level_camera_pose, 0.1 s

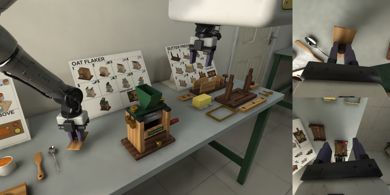R 229 210 745, 0 100 0, 76 0 -65, 60. L -269 442 544, 0 100 0, 100 0 -3, 20. Base. Camera 1349, 0 45 89, 100 1 0
R557553436500600500576500435060 L433610386500600500600500497020 B500500500

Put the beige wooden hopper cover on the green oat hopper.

L434602386500600500600500498014
